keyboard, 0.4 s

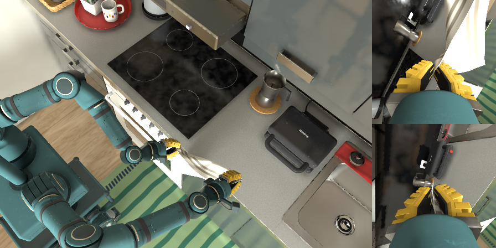R 209 1093 340, 75 36 56, 7 79 -60, 1. L 3 1235 513, 87 37 33, -11 79 -60, 0. Camera 2226, 3 89 45, 100 -3 0

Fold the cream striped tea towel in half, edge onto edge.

R> d31 f82 s22 i13 e6 j10 L> d12 r2 w2 i16 e7 j9
